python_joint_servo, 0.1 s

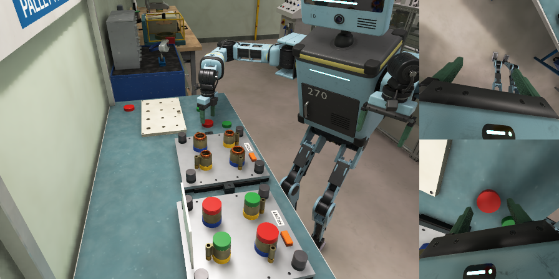R joints 106 75 -91 109 -94 84 -70, 434 -421 923, 0 0 -100, -97 -24 0, 77. L joints -5 123 46 123 121 -85 52, 373 294 1127, 0 0 -100, 0 -100 0, 110. Torso joints 444. Base. Camera 1248 476 1589, -57 -62 -55, -73 68 0
right.servo_j([1.845, 1.318, -1.586, 1.903, -1.638, 1.460, -1.219])
right.gripper.move(0.077)
left.servo_j([-0.093, 2.146, 0.797, 2.145, 2.117, -1.483, 0.904])
left.gripper.move(0.110)
torso.move(0.444)
base.move(0.000, 0.000, 0.000)

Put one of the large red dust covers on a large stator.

right.servo_j([1.801, 1.308, -1.600, 1.886, -1.667, 1.408, -1.222])
left.servo_j([-0.092, 2.145, 0.797, 2.146, 2.117, -1.484, 0.904])
